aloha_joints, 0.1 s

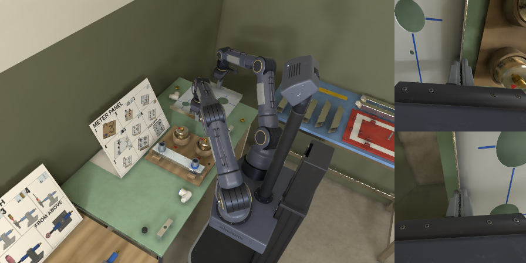R joints 33 34 1 64 -19 72 -28, 481 -538 84, -1 0 -100, 0 100 0, 2. L joints -47 67 3 53 -16 76 54, 452 -216 86, 0 0 -100, 0 100 0, 2. Torso joints 480. Base. Camera -79 997 1296, 28 -65 -70, -87 -48 10
[-0.818, 1.164, 0.049, 0.922, -0.283, 1.329, 0.947, 0.02, 0.581, 0.596, 0.020, 1.117, -0.326, 1.255, -0.488, 0.02, 0.480, 0.000, 0.000, 0.000]

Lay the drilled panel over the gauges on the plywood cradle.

[-0.788, 1.051, 0.080, 1.033, -0.310, 1.327, 0.949, 0.00, 0.529, 0.514, 0.023, 1.192, -0.335, 1.274, -0.436, 0.00, 0.480, 0.000, 0.000, 0.000]
